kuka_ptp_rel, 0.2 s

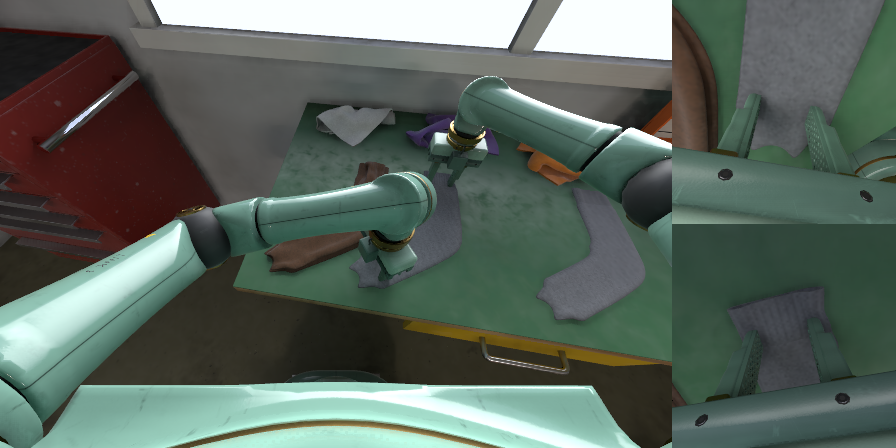R joints 84 36 -81 69 109 -100 75, 604 -269 814, 0 1 -100, -19 -98 -1, 42. L joints 66 -3 -78 96 104 -133 73, 369 -85 814, 0 0 -100, -92 -39 0, 42. Torso joints 258. Base. Head 0 57. Camera 169 0 1279, 54 0 -84, 0 -100 0

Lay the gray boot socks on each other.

R: PTP_REL {A1 -0.06, A2 -0.06, A3 0.02, A4 -0.14, A5 -0.06, A6 0.07, A7 -0.12}
R: GRIP(38.5)
L: PTP_REL {A1 -0.20, A2 -0.03, A3 0.03, A4 -0.26, A5 -0.33, A6 0.16, A7 -0.35}
L: GRIP(35.5)
